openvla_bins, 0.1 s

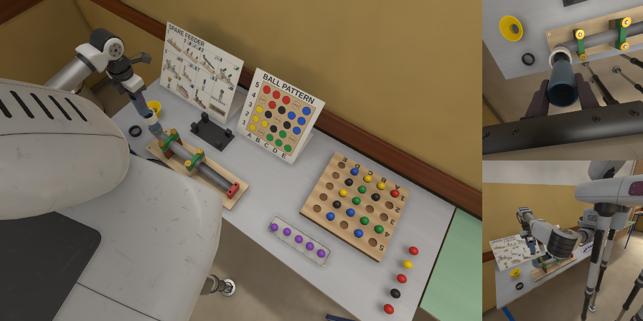R -349 -202 884, 1 46 89, 80 53 -28, 39. Base. Camera 1770, -1 -46 -89

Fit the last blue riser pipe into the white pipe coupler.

127 128 129 127 128 128 66 128 128 128
